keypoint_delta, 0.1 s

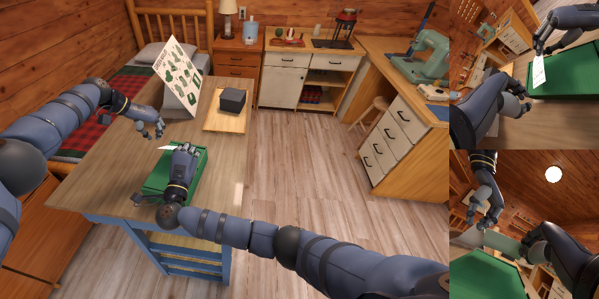R -131 489 463, 7 44 90, 13 -89 43, 0, tips 15 43 123, 21 54 124, 4 53 125, -12 50 122, -27 52 110. L -253 484 533, -2 100 7, -96 0 -27, 11, tips 15 -34 124, 21 -60 125, 4 -60 125, -12 -61 122, -27 -63 109. Base. Head -12 46. Camera 631, 0 72 69, 100 0 0

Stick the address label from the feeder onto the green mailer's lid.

R498517494502505497502505498t501510496i499492496m500495497l499501500 L500500500495500499504500501t500500500i500500500m500500500r500500500l500500500 B500500500
